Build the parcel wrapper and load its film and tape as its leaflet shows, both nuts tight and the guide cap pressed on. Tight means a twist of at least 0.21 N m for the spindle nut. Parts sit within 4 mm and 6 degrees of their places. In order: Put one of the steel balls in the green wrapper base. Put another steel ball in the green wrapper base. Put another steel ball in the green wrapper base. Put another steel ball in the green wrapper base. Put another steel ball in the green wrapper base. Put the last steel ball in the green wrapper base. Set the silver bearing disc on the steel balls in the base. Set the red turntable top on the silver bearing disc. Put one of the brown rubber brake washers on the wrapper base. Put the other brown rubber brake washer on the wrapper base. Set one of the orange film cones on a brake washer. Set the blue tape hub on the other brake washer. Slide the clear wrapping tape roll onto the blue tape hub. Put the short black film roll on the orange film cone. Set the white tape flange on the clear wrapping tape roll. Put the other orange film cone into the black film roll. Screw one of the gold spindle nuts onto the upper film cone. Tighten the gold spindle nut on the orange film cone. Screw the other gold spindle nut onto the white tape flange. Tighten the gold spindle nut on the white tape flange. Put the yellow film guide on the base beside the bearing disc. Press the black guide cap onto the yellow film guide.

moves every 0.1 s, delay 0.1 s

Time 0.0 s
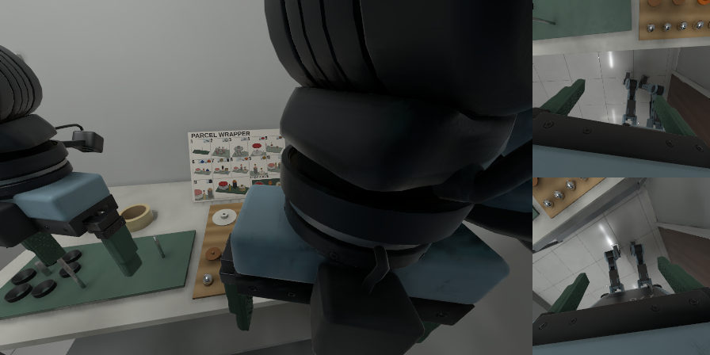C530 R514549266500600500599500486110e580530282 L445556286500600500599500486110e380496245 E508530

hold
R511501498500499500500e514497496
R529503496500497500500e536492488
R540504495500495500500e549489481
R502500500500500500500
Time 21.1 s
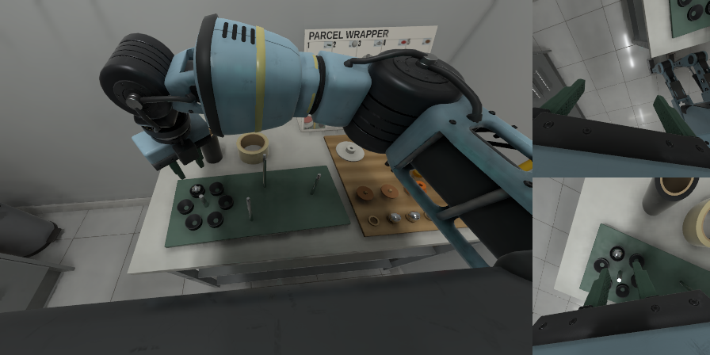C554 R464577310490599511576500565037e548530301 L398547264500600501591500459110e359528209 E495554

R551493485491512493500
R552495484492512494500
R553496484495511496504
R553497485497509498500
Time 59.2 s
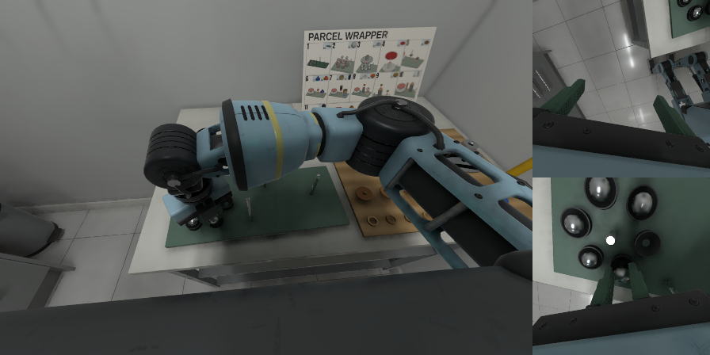C554 R472603291500600500581500558024e548548301 L398548264500600501591500459110e359529209 E495554

hold
hold
R500500500500500500515
R500500500500500500508
hold
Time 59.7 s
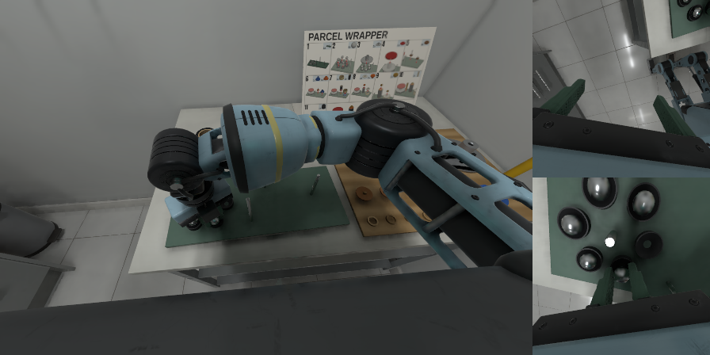C554 R472603291500600500581500558033e548548301 L398548265500600501591500459110e359529209 E495554

hold
hold
hold
hold
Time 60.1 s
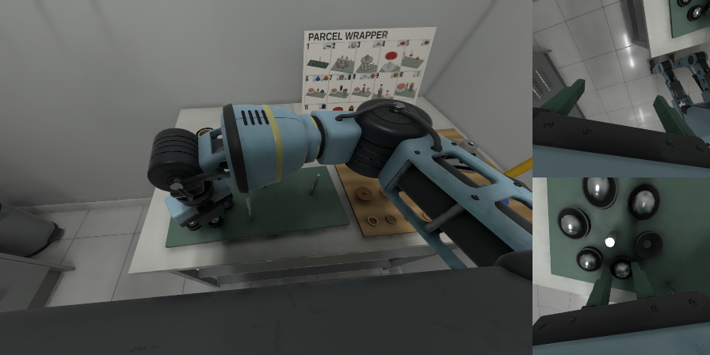C554 R472603291500600500581500558032e548548301 L398548265500600501591500459110e359529209 E495554

R500487500
R500473500
R500461501
R503454502500500500505
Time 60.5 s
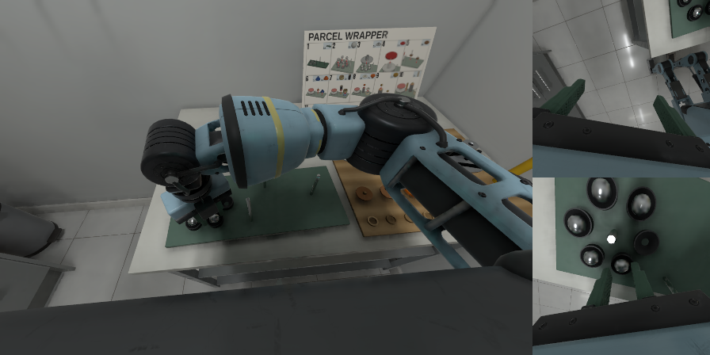C554 R472596291500600500581500558032e548542302 L398548264500600501591500459110e359529209 E495554

R511454503500502500500
R522459503499504499504
R536471503499506499500
R545482502500508500500
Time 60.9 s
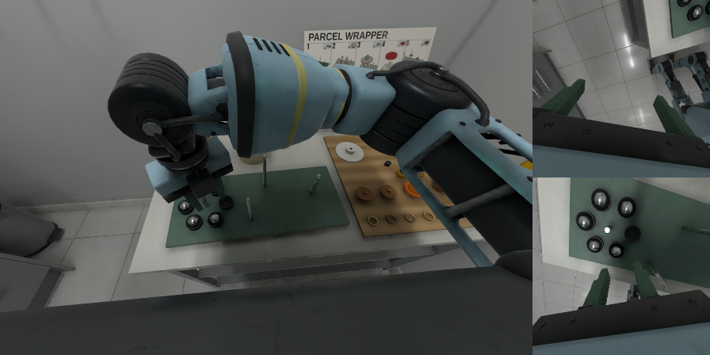C554 R478577292500600500583500555038e556534303 L398548264500600501591500459110e359529209 E495554

R550492502500509500500e551486502
R551497501500508500500e553484498
R551499499500508499500e552493496
R551499498499508499500e550500492
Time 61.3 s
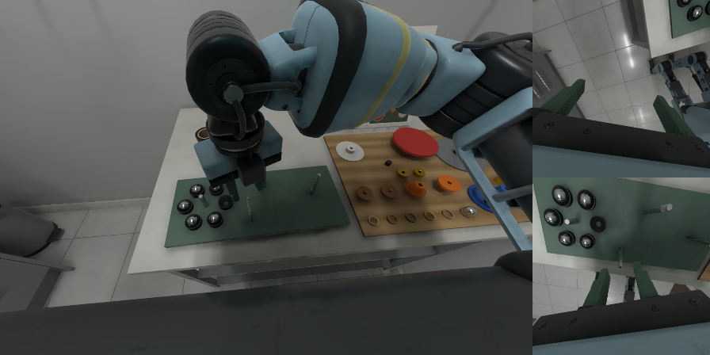C554 R500573292500600500590500545038e578529303 L398548264500600501591500459110e359529209 E495554

R551501499499508499500e550505490
R550498501500508500500e550502486
R550502501499508499500e550505482
R550499502500508500500e549503478
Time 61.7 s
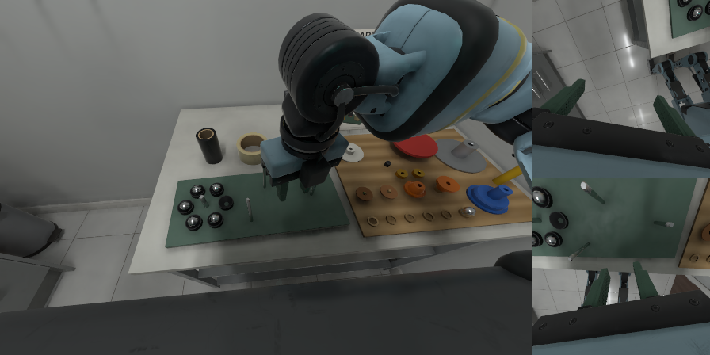C555 R522572292500600500594500533038e601530296 L398547264500600500591500459110e359528208 E495554

R550502502500506500500e550504473
R551506501499504499500e549508470
R550504503500503499500
R550507503500503499500
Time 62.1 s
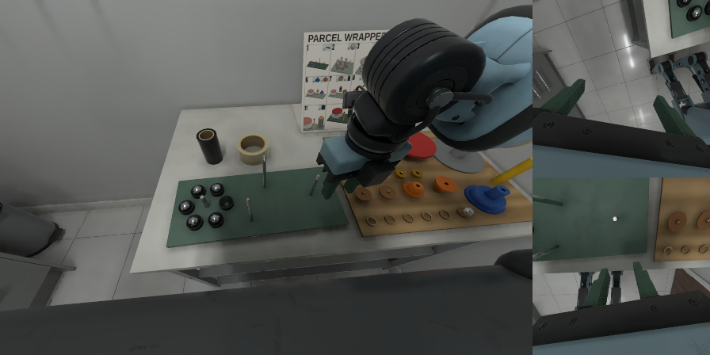C554 R543576293500600500597500525038e622535284 L398549265500600501591500459110e359530209 E495554

R549504504500503500500
R548505504500503500500
R548506505500503499500
R549506504500503499500
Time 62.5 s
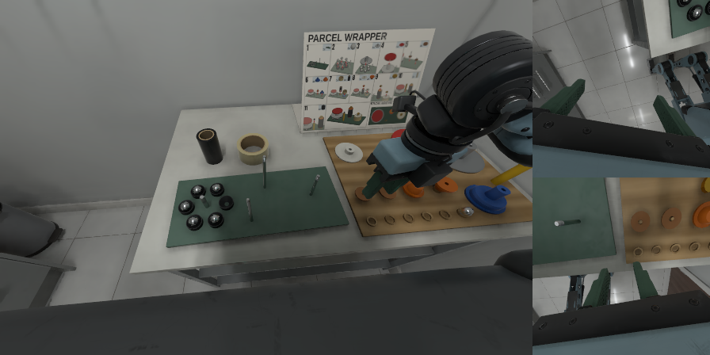C554 R565578295500600500598500521038e637538266 L398549265500600501591500459110e359530209 E495554

R550505503500503500500
R551504502500503500500
R551505502
R550505503500503499500
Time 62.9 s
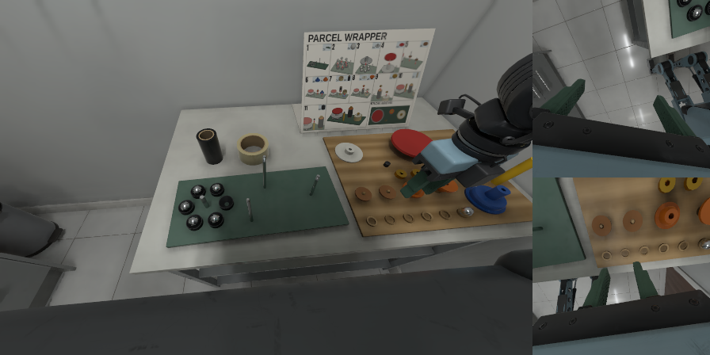C554 R587580296500600499599500517038e647539247 L398549265500600501591500459110e359530209 E495554

R550505504500503499500
R550506504500503499500
R550506503500503500500e505502471
R550506502500503500500e504502474
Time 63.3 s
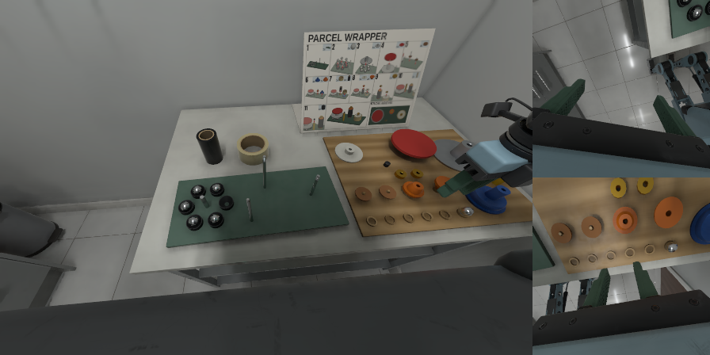C554 R609582298500600499599500513038e650539232 L398549265500600501591500459110e359530209 E495554

R549507502500503499500e502501478
R546510502500503499500e502499483
R536524502e501500487
R524536501501501500500e501501491
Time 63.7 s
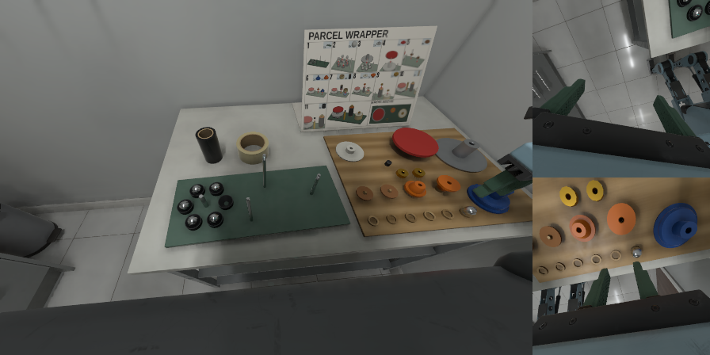C554 R629585298500600499600500509038e651537225 L398547264500600501591500459110e359528209 E495554

R512534500
R504523499
R501512499
R500504500
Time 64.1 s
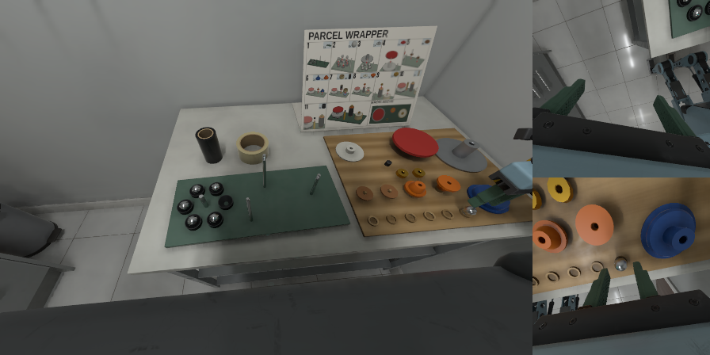C554 R634598298500600499600500508038e651538223 L398547264500600501591500459110e359528209 E495554

hold
hold
hold
R499504499
R499509499
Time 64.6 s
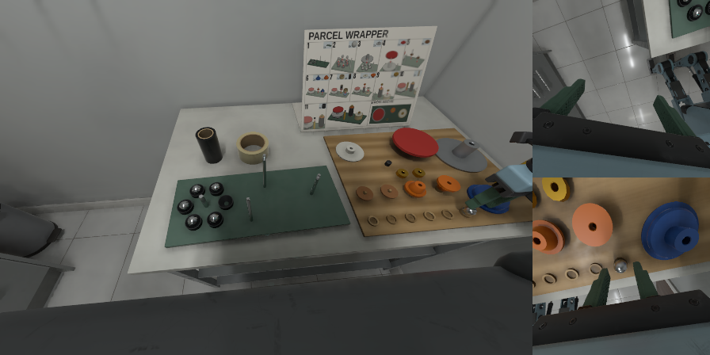C554 R634599298500600500600500508038e651538223 L398547264500600501591500459110e359528209 E495554

R500514499
R501516499
R501514499500501500500
R500509500
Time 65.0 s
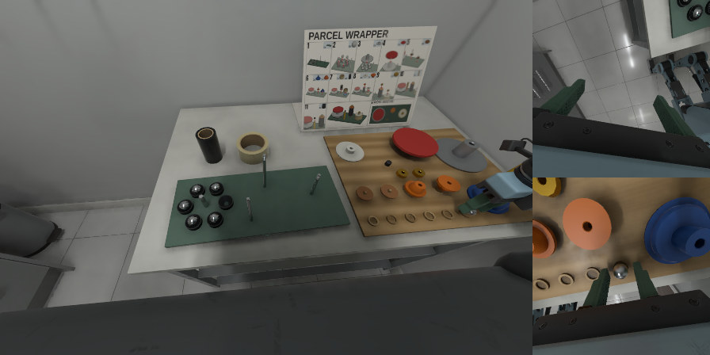C554 R634605298500600500600500508038e651538223 L398547264500600501591500459110e359528209 E495554

R500504500
hold
hold
R500500500500500500495
hold
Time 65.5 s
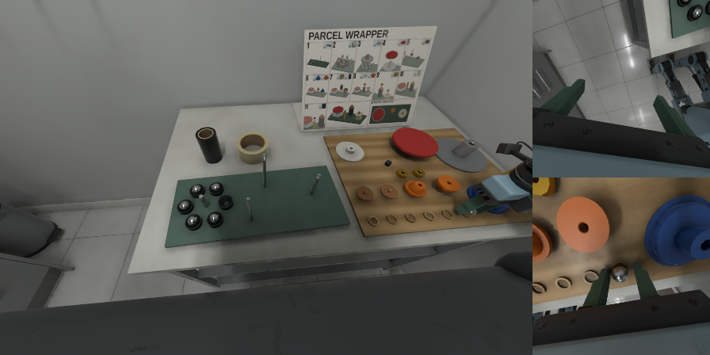C554 R634606298500600500600500507037e651538224 L398547264500600501591500459110e359528209 E495554

R500500500500500500495
R500500500500500500495
hold
R500500500500500500495
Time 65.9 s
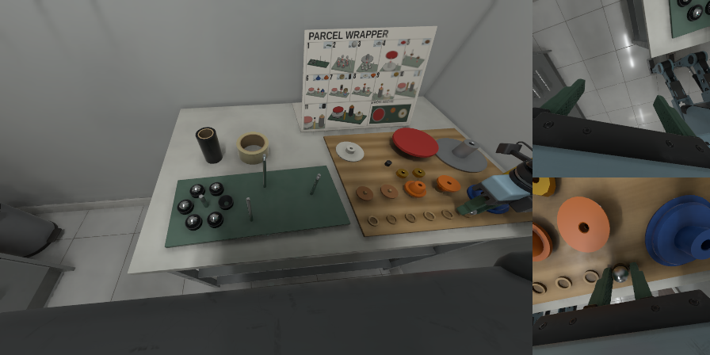C554 R634606298500600500600500507028e651538224 L398547264500600501591500459110e359528209 E495554

hold
R501500500500500500495
hold
R501501500500500500495
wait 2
R500488499
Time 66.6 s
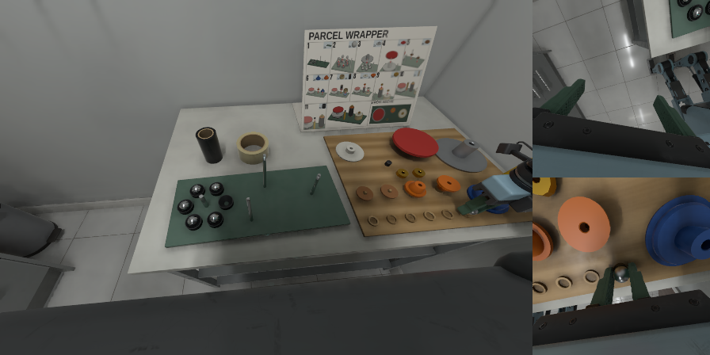C554 R634606298500600500600500507024e651538224 L398547264500600501591500459110e359528209 E495554

R498475499
R489465499500499500500
R477464499499498500500
R464472499499498500500
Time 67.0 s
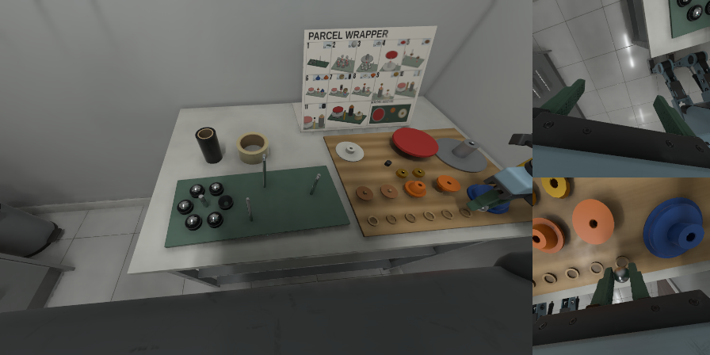C554 R631594297500600500600500508024e651537223 L398547264500600501591500459110e359528209 E495554

R455483498500497500500
R451489498500497500500
R451490498500497500500
R450491498500497500500
